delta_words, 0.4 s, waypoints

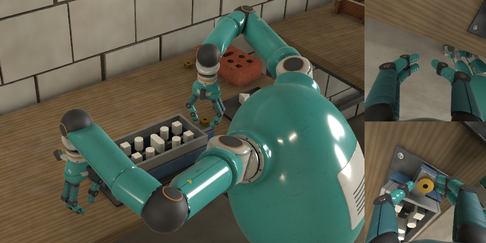R 96 1119 1600, 0 100 1, 94 0 -35, 43, tips 0 -32 146, 12 29 146, -12 29 146. L -219 1030 1106, 1 100 0, 62 0 78, 24, tips 0 21 146, 12 -20 146, -12 -20 147. Base. Camera 2059, 1 58 82, 100 -2 0

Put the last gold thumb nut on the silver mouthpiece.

R up 5 tipaway 0 open 5t500498500i500505500m500503500 L right 0t500500499i500499499m500499499 B500500500
